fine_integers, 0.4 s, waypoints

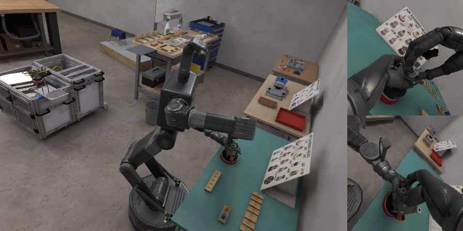R 358 44 947, 0 0 -100, 26 97 0, 22, tips 15 28 124, 24 65 125, 6 65 126, -9 41 66, -21 39 60. L 388 16 895, 33 -94 -9, -94 -33 1, 51, tips 16 -18 128, 27 -87 127, 3 -81 131, -13 -118 118, -30 -109 99. Base. Camera 105 -1127 1840, -9 82 -56, 97 21 14
35750,4406,94727,4111,31136,36,2208,1479,2798,12413,2400,6494,12525,617,6517,12556,-949,4065,6635,-2132,3886,5974,38805,1648,89543,15296,-10740,13946,5097,1573,-1827,12796,2738,-8721,12705,270,-8129,13078,-1349,-11789,11756,-3044,-10894,9931,0,0,0

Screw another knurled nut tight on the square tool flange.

35757,4420,94724,4134,31138,35,546,1575,4251,12031,2316,5650,12349,616,5613,12258,-949,4065,6435,-2157,3882,5938,38782,1562,89554,15303,-10816,13989,3585,1630,-4854,12293,2511,-6748,12729,316,-7147,12913,-1353,-11740,11804,-3114,-11040,9820,11,5,3
